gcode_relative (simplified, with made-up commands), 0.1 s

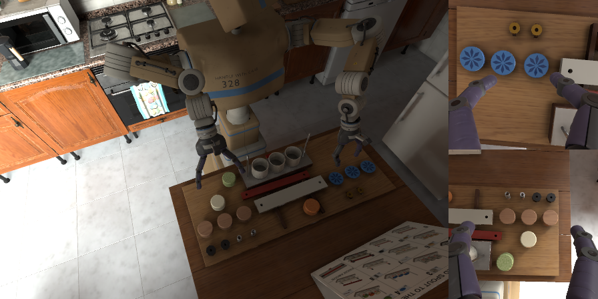R 488 -249 258, 54 0 -84, 0 -100 0, 126, tips 0 -74 146, 0 74 147. L 527 239 128, 33 4 -94, 12 -99 0, 72, tips 0 44 146, 0 -44 147. Base. Camera 868 -324 963, -55 14 -82, 35 94 -7

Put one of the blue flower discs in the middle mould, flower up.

T2 G91 G1 X3.1 Y6.7 Z-4.1 A0.3 B-1.0 C3.3 S71.4
